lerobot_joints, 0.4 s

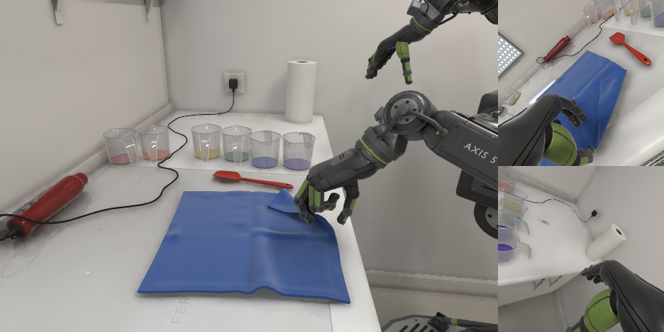R joints 144 9 -93 99 -73 87 -91, 354 62 1135, 0 0 -100, 100 0 0, 96, tips 15 -12 123, 21 106 124, 4 106 125, -13 107 122, -28 104 102. L joints 92 142 -69 140 82 -77 41, 170 511 954, 1 1 -100, -75 -66 -1, 40, tips 15 -19 124, 24 -74 125, 6 -74 125, -10 -40 66, -21 -39 59. Torso joints 308. Camera -162 945 1281, 72 -56 -40, -61 -79 0
{"right_j1.pos": 144.1, "right_j2.pos": 8.8, "right_j3.pos": -93.0, "right_j4.pos": 98.6, "right_j5.pos": -73.3, "right_j6.pos": 87.2, "right_j7.pos": -91.0, "right_grip.pos": 100, "right_thumb_x.pos": 14.9, "right_thumb_y.pos": -12.0, "right_thumb_z.pos": 123.1, "right_index_x.pos": 21.1, "right_index_y.pos": 105.6, "right_index_z.pos": 124.2, "right_middle_x.pos": 3.9, "right_middle_y.pos": 106.3, "right_middle_z.pos": 125.3, "right_ring_x.pos": -12.6, "right_ring_y.pos": 106.7, "right_ring_z.pos": 121.6, "right_little_x.pos": -28.2, "right_little_y.pos": 104.3, "right_little_z.pos": 102.2, "left_j1.pos": 92.5, "left_j2.pos": 142.1, "left_j3.pos": -68.8, "left_j4.pos": 140.1, "left_j5.pos": 81.8, "left_j6.pos": -77.0, "left_j7.pos": 40.7, "left_grip.pos": 41, "left_thumb_x.pos": 15.3, "left_thumb_y.pos": -19.4, "left_thumb_z.pos": 124.2, "left_index_x.pos": 24.0, "left_index_y.pos": -74.0, "left_index_z.pos": 124.9, "left_middle_x.pos": 6.1, "left_middle_y.pos": -73.9, "left_middle_z.pos": 124.8, "left_ring_x.pos": -9.8, "left_ring_y.pos": -40.4, "left_ring_z.pos": 65.8, "left_little_x.pos": -21.1, "left_little_y.pos": -39.3, "left_little_z.pos": 59.3, "t1.pos": 308.3}

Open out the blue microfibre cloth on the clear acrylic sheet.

{"right_j1.pos": 144.0, "right_j2.pos": 8.8, "right_j3.pos": -93.1, "right_j4.pos": 99.1, "right_j5.pos": -73.5, "right_j6.pos": 87.0, "right_j7.pos": -90.7, "right_grip.pos": 100, "right_thumb_x.pos": 14.9, "right_thumb_y.pos": -12.0, "right_thumb_z.pos": 123.1, "right_index_x.pos": 21.1, "right_index_y.pos": 105.6, "right_index_z.pos": 124.2, "right_middle_x.pos": 3.9, "right_middle_y.pos": 106.3, "right_middle_z.pos": 125.3, "right_ring_x.pos": -12.6, "right_ring_y.pos": 106.7, "right_ring_z.pos": 121.6, "right_little_x.pos": -28.2, "right_little_y.pos": 104.3, "right_little_z.pos": 102.2, "left_j1.pos": 86.4, "left_j2.pos": 131.7, "left_j3.pos": -58.6, "left_j4.pos": 130.5, "left_j5.pos": 83.6, "left_j6.pos": -85.6, "left_j7.pos": 46.7, "left_grip.pos": 41, "left_thumb_x.pos": 15.3, "left_thumb_y.pos": -19.5, "left_thumb_z.pos": 124.2, "left_index_x.pos": 24.0, "left_index_y.pos": -74.1, "left_index_z.pos": 124.9, "left_middle_x.pos": 6.2, "left_middle_y.pos": -74.3, "left_middle_z.pos": 124.7, "left_ring_x.pos": -9.8, "left_ring_y.pos": -40.1, "left_ring_z.pos": 65.5, "left_little_x.pos": -20.6, "left_little_y.pos": -39.4, "left_little_z.pos": 59.5, "t1.pos": 311.0}
